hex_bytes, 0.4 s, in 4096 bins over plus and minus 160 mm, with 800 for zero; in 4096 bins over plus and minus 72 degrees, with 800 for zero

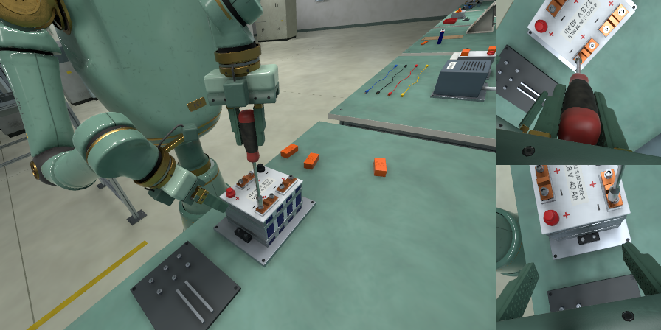R -137 305 346, 34 86 37, 73 0 -68, 94. L -25 192 367, -2 100 1, 97 2 -25, 30. Base. Camera 504, -9 57 82, 99 15 0

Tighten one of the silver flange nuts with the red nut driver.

80080080080080080024D7EC81480080A80B8E5D1B800800800
